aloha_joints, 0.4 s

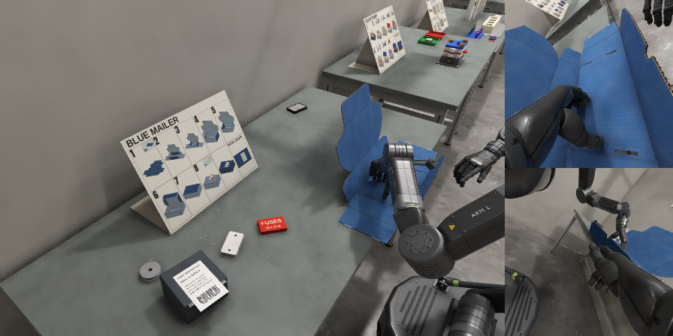R joints -48 40 9 131 95 -47 -81, 174 -180 760, 16 39 -91, 36 84 42, 0, tips 56 104 74, 27 144 97, 5 58 124, -13 56 121, -33 55 108. L joints 42 37 -56 114 56 -66 -5, 395 60 798, 0 1 -100, -43 90 1, 74, tips 15 -2 125, 21 -92 126, 4 -88 125, -12 -92 122, -27 -93 108. Torso joints 270. Base. Camera 198 1049 1550, 48 -64 -60, -79 -61 1
[0.726, 0.651, -0.974, 1.986, 0.973, -1.151, -0.088, 0.77, 0.015, -0.002, 0.125, 0.021, -0.092, 0.126, 0.004, -0.088, 0.125, -0.012, -0.092, 0.122, -0.027, -0.093, 0.108, -0.842, 0.696, 0.161, 2.285, 1.664, -0.818, -1.407, 0.00, 0.056, 0.104, 0.074, 0.027, 0.144, 0.097, 0.005, 0.058, 0.124, -0.013, 0.056, 0.121, -0.033, 0.055, 0.108, 0.270, 0.000, 0.000, 0.000]

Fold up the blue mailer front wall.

[0.812, 0.610, -0.960, 2.029, 0.976, -1.323, 0.071, 1.00, 0.015, 0.012, 0.123, 0.021, -0.106, 0.124, 0.004, -0.110, 0.125, -0.012, -0.107, 0.122, -0.028, -0.104, 0.103, -0.845, 0.695, 0.162, 2.286, 1.664, -0.818, -1.410, 0.00, 0.056, 0.103, 0.074, 0.027, 0.144, 0.096, 0.005, 0.033, 0.106, -0.009, 0.031, 0.103, -0.026, 0.037, 0.097, 0.270, 0.000, 0.000, 0.000]
